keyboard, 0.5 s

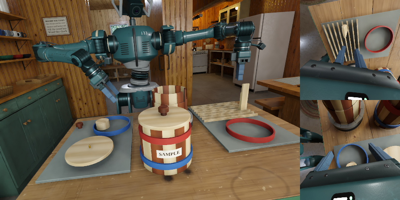R -175 201 699, 54 84 6, 11 0 -99, 110. L 410 173 760, 0 100 0, -26 0 -97, 28. Base. Camera 372, -2 32 95, 100 8 0

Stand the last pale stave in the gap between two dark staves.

L> d44 f11 w15 q20
